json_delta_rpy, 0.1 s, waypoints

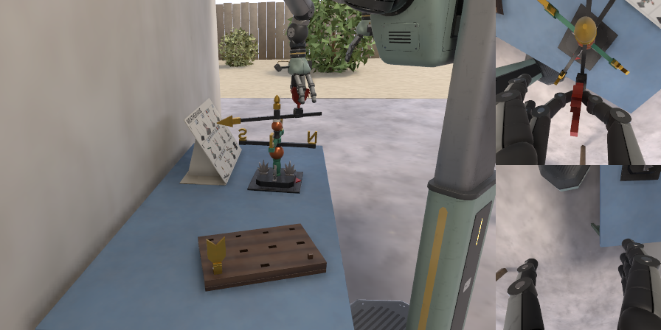R 459 -372 453, 0 0 -100, 76 65 0, 126, tips 0 -75 145, 23 74 147, 0 74 147, -23 74 147. L 499 -7 331, -8 3 -100, 92 -38 -9, 3, tips 0 12 144, 23 -78 145, 0 -9 147, -23 -78 145. Base. Camera -438 1051 609, 71 -60 -36, -65 -76 -2

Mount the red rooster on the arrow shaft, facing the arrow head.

{"right": {"position": {"x": 0.1, "y": 0.7, "z": 0.2}, "middle": {"middle_x": 0.0, "middle_y": -0.1, "middle_z": 0.0}, "ring": {"ring_x": 0.0, "ring_y": -0.1, "ring_z": 0.0}}, "left": {"position": {"x": -2.5, "y": 0.8, "z": 0.4}, "rotation": {"roll": 0.0, "pitch": 0.0, "yaw": -2.1}, "grip": 0.00, "thumb": {"thumb_x": 0.0, "thumb_y": -17.6, "thumb_z": -8.4}, "index": {"index_x": 0.0, "index_y": -0.4, "index_z": -0.2}, "middle": {"middle_x": 0.0, "middle_y": 29.0, "middle_z": -17.0}, "ring": {"ring_x": 0.0, "ring_y": 0.0, "ring_z": -0.1}}, "base": {"forward": 0.0, "left": -0.1, "turn_left": 0.0}}
